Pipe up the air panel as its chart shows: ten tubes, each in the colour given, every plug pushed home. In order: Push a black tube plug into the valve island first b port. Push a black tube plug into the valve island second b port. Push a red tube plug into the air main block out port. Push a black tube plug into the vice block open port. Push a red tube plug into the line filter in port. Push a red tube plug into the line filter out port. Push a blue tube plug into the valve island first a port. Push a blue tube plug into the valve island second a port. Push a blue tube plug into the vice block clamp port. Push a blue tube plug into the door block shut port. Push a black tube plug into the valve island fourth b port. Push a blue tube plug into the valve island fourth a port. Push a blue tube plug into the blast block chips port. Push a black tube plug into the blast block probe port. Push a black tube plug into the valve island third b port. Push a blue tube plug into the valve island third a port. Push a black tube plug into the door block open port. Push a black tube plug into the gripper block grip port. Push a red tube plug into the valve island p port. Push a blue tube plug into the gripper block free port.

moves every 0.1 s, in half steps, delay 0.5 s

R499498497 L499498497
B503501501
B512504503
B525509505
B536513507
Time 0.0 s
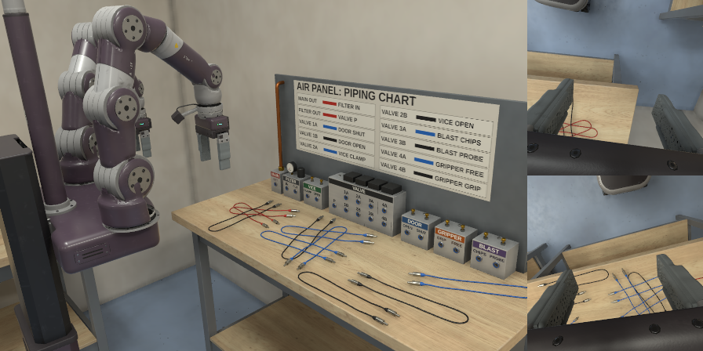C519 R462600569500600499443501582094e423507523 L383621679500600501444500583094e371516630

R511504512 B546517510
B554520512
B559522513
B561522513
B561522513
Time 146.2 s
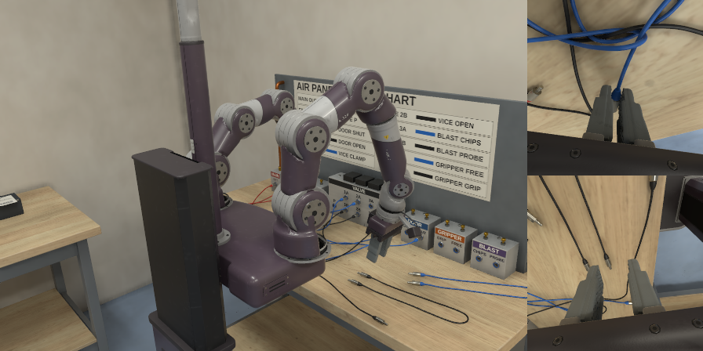C519 R565664545482597518427500431032e547546520 L513687646472596505485500401012e504572622

L562484489498572499500
L562484489498572499500
L561486488501570498500
L561486486501570498500
L562486484499572497500
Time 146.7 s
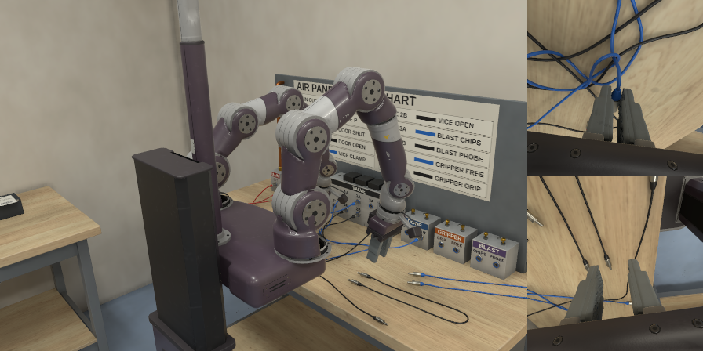C519 R565664545482597518427500431032e547546520 L531681643479596520431500428012e510569612

L562484484499572497500
L564484483499572497500
L567484482500572500500
L569484480500570500500
L576484480499570497500
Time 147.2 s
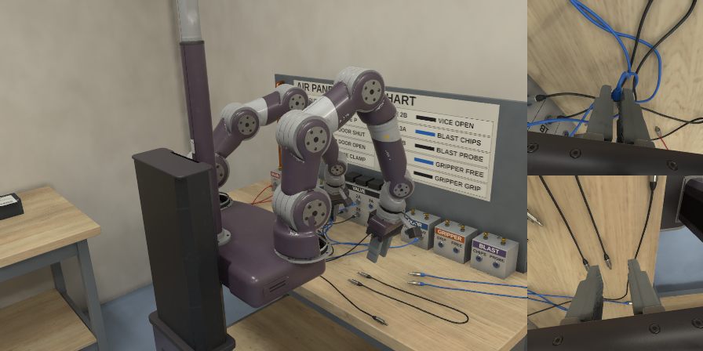C519 R565664545482597518427500431032e547546520 L548677640496596529401500486012e513567605

L581486484499568497500
L575492495501554498500
L566498504501538498500
L551504512499520497500
L534508517
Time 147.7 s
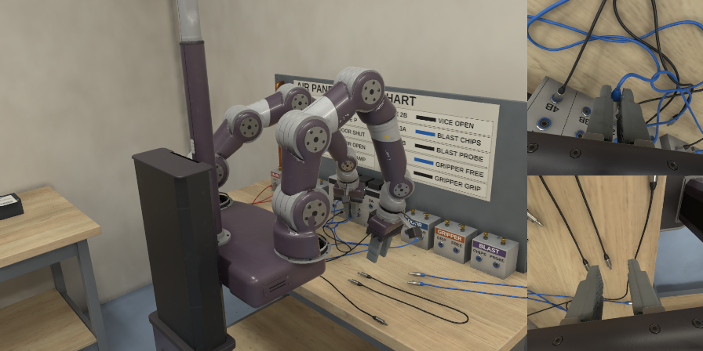C519 R565664545482597519427500431032e547546520 L566673635514596526413500550012e516566603

L517506512
hold
hold
hold
hold
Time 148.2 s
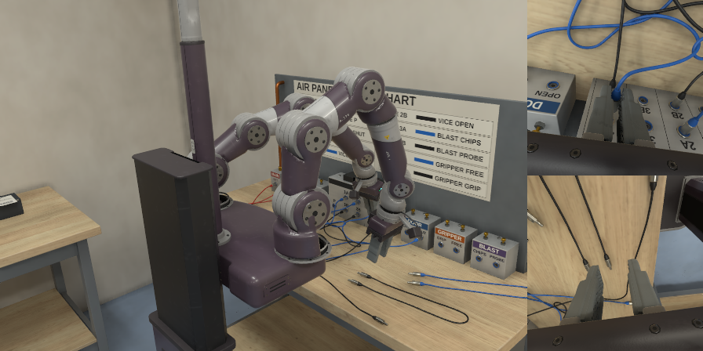C519 R565664545482597519427500431032e547546520 L584673636523596518437500577012e521573604

L501498503501500503500
L506498506
L508498507
L508498509
L508498509
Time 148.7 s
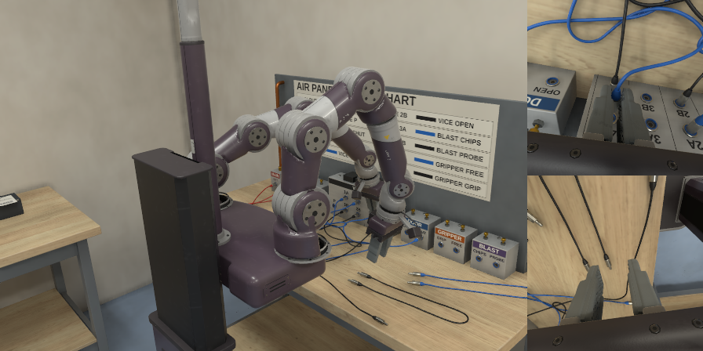C519 R565664545482597519427500431032e547546520 L586673637523595518437501577012e522576605

L510496509
hold
L504498506
hold
hold
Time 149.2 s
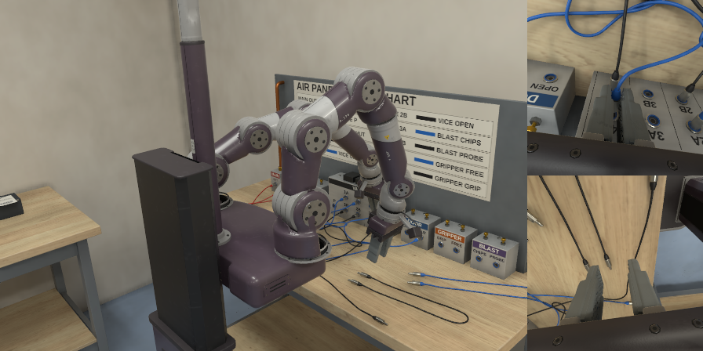C519 R565664545482597519427500431032e547546520 L588674638522596519437499577012e523579605

hold
hold
L506498506
L511496512503500497500
L516496516
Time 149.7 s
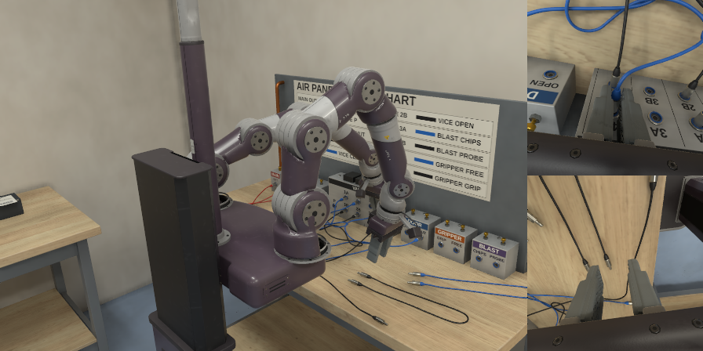C519 R565664545482597519427500431032e547546520 L589674639522596518437500578012e523580606

L519496519504500495500
L518496516
L513496513
R499500502 L508496509
L503496505501498496500
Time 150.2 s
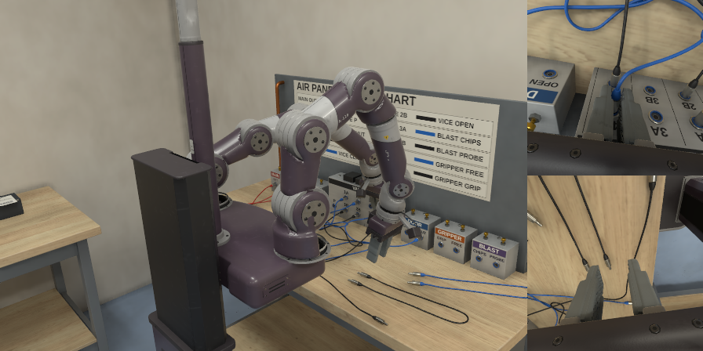C519 R565664545482597519427500431032e547546520 L589673639522596519437499578012e523581606

L499496502
L496496499501500498500
L494496498
hold
hold
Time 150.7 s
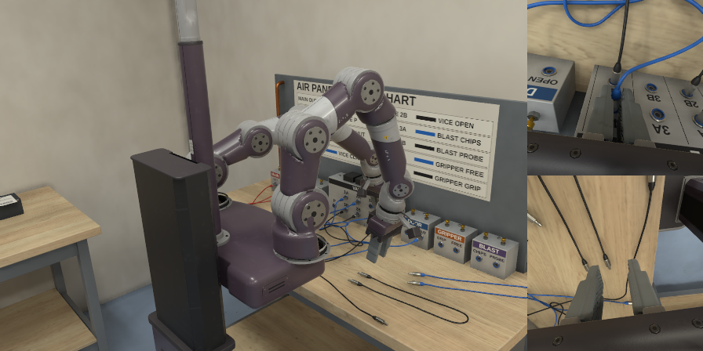C519 R565664545482597519427500431032e547546520 L590674640522596519437499578012e524583606

R515504511500496500500 L496496499500500500520
R538512525500490500500 L494494498
R563522539502482501500 L488480492
R581528549502476501500 L481470486499498502500
R589532556502470501500 L477466480
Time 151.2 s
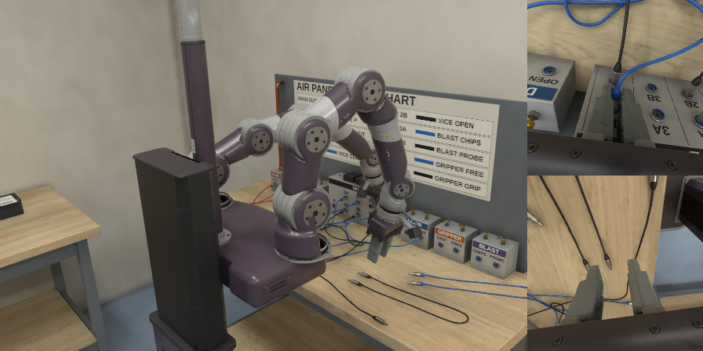C519 R565664545482597519427499431032e547546520 L590674640523596519437500578012e523581606

R593534557502466501500 L471470478497500503500
R591534557502468501500 L466474474496500505500
R586532553504470499500 L460480473496500507500
R574532545504476499500 L458488468493500508500
R560532536503482499500 L455492464493500508500
